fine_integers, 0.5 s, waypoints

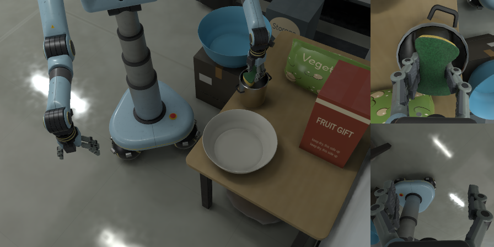R 619 -241 334, -7 0 -100, 0 -100 0, 104. L 278 514 172, 0 0 -100, -87 -50 0, 36. Camera 1344 74 1447, -57 5 -82, 19 98 -7
61871,-24100,33380,31394,-4,-1086,10400,27797,51403,17184,27173,-15739,90,3619

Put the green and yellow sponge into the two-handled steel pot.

61905,-24113,33375,31395,-6,-1094,10400,27798,51449,8129,27235,-15766,94,3343
